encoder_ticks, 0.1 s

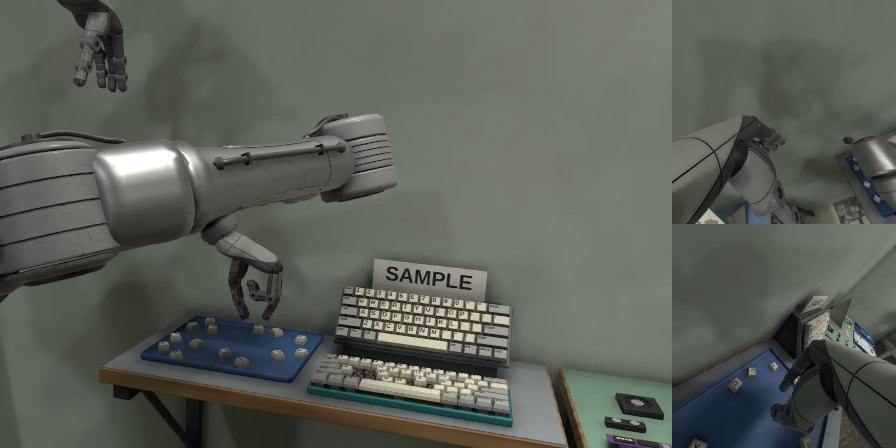R joints 84 61 -90 113 73 -105 152, 626 -322 66, 0 0 -100, 12 -99 0, 10, tips 16 32 134, 16 69 136, 7 47 80, -11 43 71. L joints 120 35 -64 74 -97 99 -116, 584 -67 442, 0 0 -100, -100 0 0, 104, tips 9 10 133, 25 -112 135, 6 -113 135, -11 -113 131. Torso joints 669. Base. Camera -398 -496 407, 98 4 -17, 5 -100 6
3005,2747,1020,3338,2882,859,3778,10,16,32,134,16,69,136,7,47,80,-11,43,71,3408,2447,1323,2886,944,3174,725,104,9,10,133,25,-112,135,6,-113,135,-11,-113,131,669,0,0,2048

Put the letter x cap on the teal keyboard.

3025,2675,1012,3291,2883,865,3766,10,16,32,134,16,69,136,7,47,80,-11,43,71,3411,2446,1324,2879,946,3176,721,104,9,10,133,25,-112,135,6,-113,135,-11,-113,131,665,0,0,2048
